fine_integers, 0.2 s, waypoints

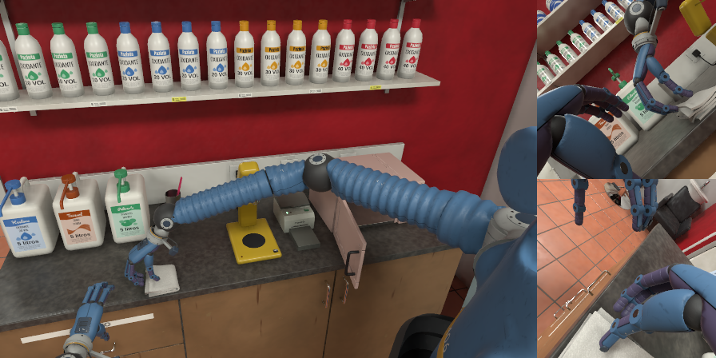R 944 -46 913, -4 -5 -100, 67 74 -7, 33, tips 15 17 144, 23 65 142, 6 65 142, -11 64 138. L 938 121 926, 41 -64 -65, -35 54 -76, 116, tips 15 27 139, 23 -111 142, 6 -111 142, -10 -112 137. Camera 176 569 1821, 42 -76 -50, -87 -49 3
94408,-4638,91347,-11142,-29146,992,3272,1509,1740,14439,2261,6532,14226,600,6491,14249,-1064,6403,13764,93767,12075,92591,-7548,25437,-11801,11620,1518,2684,13881,2303,-11090,14217,602,-11088,14209,-1048,-11158,13744

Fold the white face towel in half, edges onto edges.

93048,-3889,90640,-11183,-29299,362,2987,1513,1881,14447,2261,6342,14185,599,6353,14208,-1067,6365,13767,93781,12026,92564,-7553,25445,-11793,11620,1519,2680,13883,2303,-11090,14217,603,-11087,14208,-1047,-11157,13744
